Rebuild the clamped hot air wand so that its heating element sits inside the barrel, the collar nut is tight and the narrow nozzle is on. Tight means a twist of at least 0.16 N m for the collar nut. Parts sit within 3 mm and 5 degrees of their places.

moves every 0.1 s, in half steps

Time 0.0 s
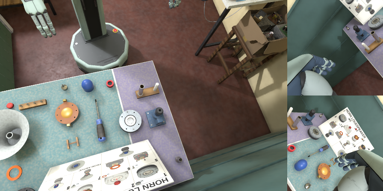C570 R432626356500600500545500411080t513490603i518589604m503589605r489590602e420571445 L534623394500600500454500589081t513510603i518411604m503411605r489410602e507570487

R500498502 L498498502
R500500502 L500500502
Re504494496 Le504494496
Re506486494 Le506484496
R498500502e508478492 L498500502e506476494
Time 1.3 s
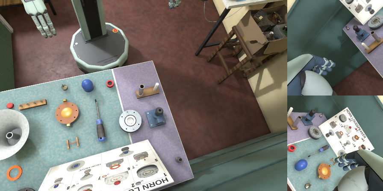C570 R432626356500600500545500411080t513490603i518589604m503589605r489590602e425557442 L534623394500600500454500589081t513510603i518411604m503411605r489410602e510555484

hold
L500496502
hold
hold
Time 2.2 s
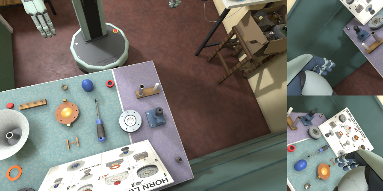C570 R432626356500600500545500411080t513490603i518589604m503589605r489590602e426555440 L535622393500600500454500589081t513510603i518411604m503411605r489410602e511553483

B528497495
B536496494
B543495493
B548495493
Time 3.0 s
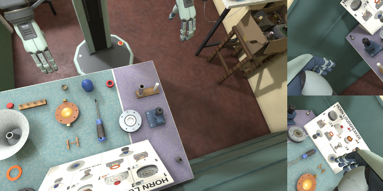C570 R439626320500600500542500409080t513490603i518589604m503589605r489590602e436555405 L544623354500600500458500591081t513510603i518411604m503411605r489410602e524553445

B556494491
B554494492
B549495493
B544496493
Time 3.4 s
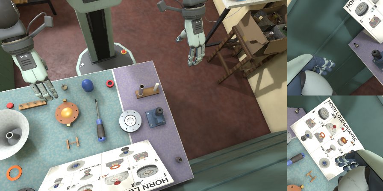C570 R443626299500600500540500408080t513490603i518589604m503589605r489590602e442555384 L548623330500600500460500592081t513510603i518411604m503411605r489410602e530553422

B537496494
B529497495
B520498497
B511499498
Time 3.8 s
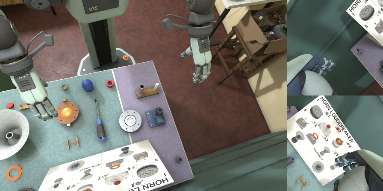C570 R445627287500600500538500408080t513490603i518589604m503589605r489590602e445555373 L550623316500600500461500592081t513510603i518411604m503411605r489410602e534553409

hold
hold
hold
hold
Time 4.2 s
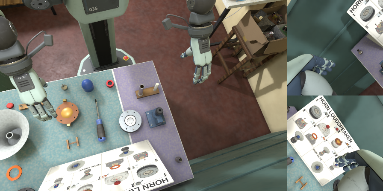C570 R445626287500600500538500408080t513490603i518589604m503589605r489590602e445555372 L550622316500600500462500592081t513510603i518411604m503411605r489410602e534553408

hold
hold
hold
hold
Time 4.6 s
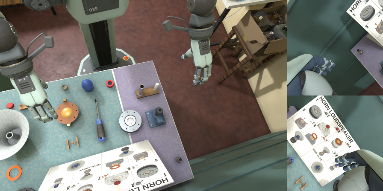C570 R445626286500600500538500408080t513490603i518589604m503589605r489590602e445555371 L551623315500600500462500592081t513510603i518411604m503411605r489410602e534553407

hold
Lr500501500
L500500500i501500500r500515501
Li502500500m501500500r500540492
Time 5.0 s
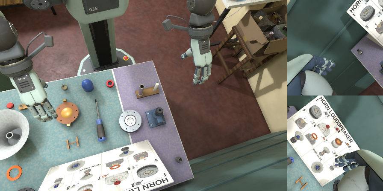C570 R445626286500600500538500408080t513490603i518589604m503589605r489590602e445555371 L550623315500600500462500592081t513510603i518411604m503411605r489413602e534553407

Lm502500500r502554468
Lr502541454
hold
hold
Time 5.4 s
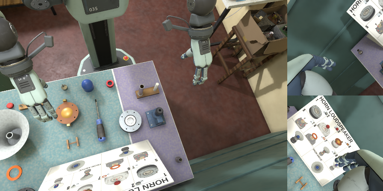C570 R445626286500600500538500408080t513490603i518589604m503589605r489590602e445555371 L551623315500600500462500592081t513510603i520411604m505411605r491467562e534553407

Lr500499494
Lt500499500i500502501m500501500
L498502502500502500500t500498501i500503501
L496504504500504500500t500492502i500507502m500504501r500500498
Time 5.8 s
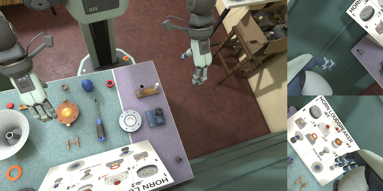C570 R445626286500600500538500408080t513490603i518589604m503589605r489590602e445555371 L550623315500600500462500593081t513509604i520413605m505411605r491466556e535553407

L496508504500506500500t500496501i500504501m500502500r500501500
L496512506500510500500t500496501i500503500m500505500
L494522508500514500500t500497500i500502500r500500501
L491528510500518500500t500496500i500503500m500504500
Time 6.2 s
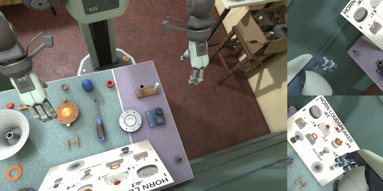C570 R445626286500600500538500408080t513490603i518589604m503589605r489590602e445555371 L549627316500600500470500595074t513503605i520418606m505416605r491466556e536554408

L489534511500522500500t500496500i500503500m500505500
L489540513500524500500t500496500m500505500
L487546515500528500500t500496500i500503500m500505500
L485550515500530500500m500505500
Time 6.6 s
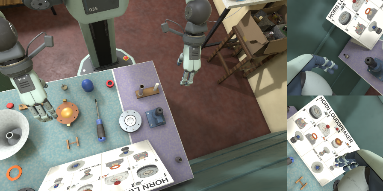C570 R445626286500600500538500408080t513490603i518589604m503589605r489590602e445555371 L547636319500600500488500599065t513498605i519422606m505422605r491466556e541555408

L485550515498532500500t500497500i500503500m500505500
L485550515498532502500t500497500i500504500m500505500
L485548515500532500500t500497500i500507500m500505500
L485548515500532500500t500496500i500503500m500505500
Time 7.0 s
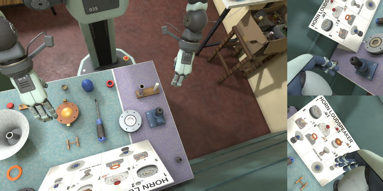C570 R445626286500600500538500408080t513490603i518589604m503589605r489590602e445555371 L544646321500600500511500599056t513495605i519427606m505428605r491466556e548559406

L483546515500532500500i500505500m500505500
L481548515500532500500t500497500m500505500
L481550513500532500500t500497500m500505500
L483550513500532500500t500497500i500503500
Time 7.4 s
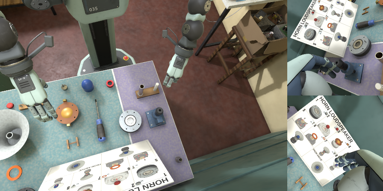C570 R445626286500600500538500408080t513490603i518589604m503589605r489590602e445555371 L541657324500600500534500594048t513492605i519431606m505434605r491466556e554563402

L483550515500532500500t500497500i500504500
L485550517500532500500t500496500
L485546515500530500500t500499500i500500499
L487540511500528500500t500493499i500503499m500504499r500500498
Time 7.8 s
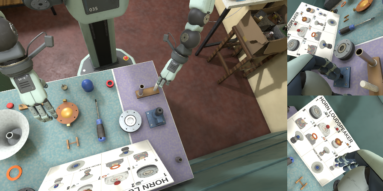C570 R445626286500600500538500408080t513490603i518589604m503589605r489590602e445555371 L538667327500600500554500584042t513489605i519434605m505435605r491466556e558569397

L487534509500524500500t500500499i501501500m501500500r501500500
L490530507500520502500t500498500i500501500m500501500
L492526508500516500500t500501500m500498500r500500501
L494520508500512500500
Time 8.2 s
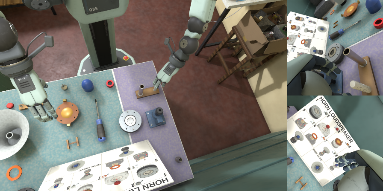C570 R445626286500600500538500408080t513490603i518589604m503589605r489590602e445555371 L536673328500600500565500576039t513487604i520435605m505436605r492466556e560573393

L494512506500508500500
L496508504500506500500
L498504502
hold
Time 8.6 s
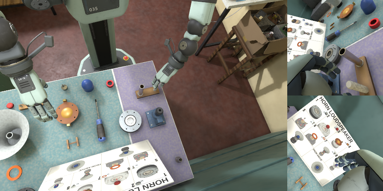C570 R445626286500600500538500408080t513490603i518589604m503589605r489590602e445555372 L536675329500600500568500573040t513487604i519435605m505435605r491466556e560575392

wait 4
L498496502
hold
L498498504
hold
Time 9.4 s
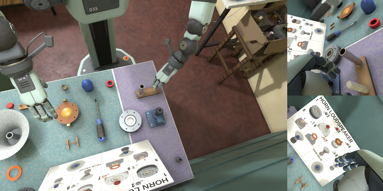C570 R445626286500600500538500408080t513490603i518589604m503589605r489590602e445555371 L535675329500600500568500573040t513487604i519435605m505435605r491466556e560575392

hold
Lt500499500i500501500m500501500
L498502500t500496500r500500499
L498506500t500499500
L498508500t500498500i500501500m500501500
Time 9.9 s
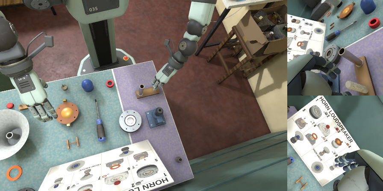C570 R445626286500600500538500408080t513490603i518589604m503589605r489590602e445555371 L535676329500600500568500573037t513485604i519436605m505436605r491466555e560575391

L498510502t500492499i500504499m500504499r500500499
L498512502t500499500i501500500m500500501r500500501
L498512502t500501500i501500500m500500501r500500501
L498512500t500503501i500500501m500500501
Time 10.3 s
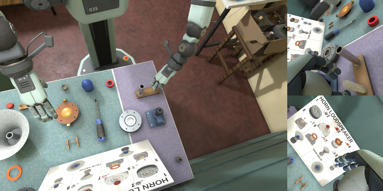C570 R445626286500600500538500408080t513490603i518589604m503589605r489590602e445555371 L535679329500600500568500573034t513483604i520437605m505436606r491466556e561577390

L498512500
L498512500
L498510500i500501500
L498510502
